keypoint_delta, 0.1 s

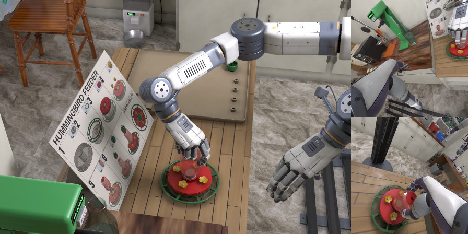R 45 979 954, 1 100 1, 82 0 -57, 53, tips 15 11 125, 24 78 125, 6 79 125, -10 41 66, -21 39 60. L 268 827 721, 0 100 0, 94 0 35, 96, tips 15 12 123, 21 -106 124, 4 -106 125, -13 -107 122, -28 -104 102. Base. Camera 1099, 0 66 75, 100 0 0

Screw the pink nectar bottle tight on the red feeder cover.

R500502500512500491488500508t501511499i499494500m500495499r500500498l500500499 L500500500
